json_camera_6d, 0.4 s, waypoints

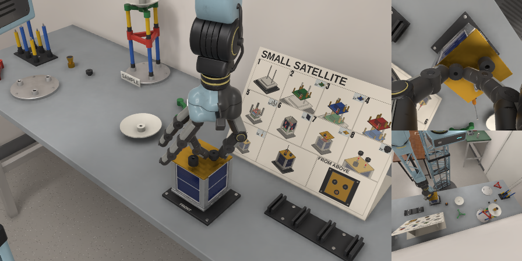R 40 46 993, 0 81 59, -100 2 -3, 18, tips 0 -23 175, 30 110 169, 0 18 177, -30 115 165. Base. Camera 774, 0 -81 -59
{"arm": {"position": [0.040, 0.046, 0.993], "rotation": [0.036, 0.591, -0.806, -0.999, 0.022, -0.028], "gripper": 0.018, "thumb": [0.000, -0.023, 0.175], "index": [0.030, 0.110, 0.169], "middle": [0.000, 0.018, 0.177], "ring": [-0.030, 0.115, 0.165]}, "base": [0.000, 0.000, 0.000]}

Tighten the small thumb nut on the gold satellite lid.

{"arm": {"position": [0.040, 0.046, 0.993], "rotation": [-0.790, 0.363, -0.493, -0.613, -0.464, 0.640], "gripper": 0.003, "thumb": [0.000, -0.003, 0.167], "index": [0.030, 0.109, 0.170], "middle": [0.000, -0.011, 0.162], "ring": [-0.030, 0.102, 0.173]}, "base": [0.000, 0.000, -0.001]}
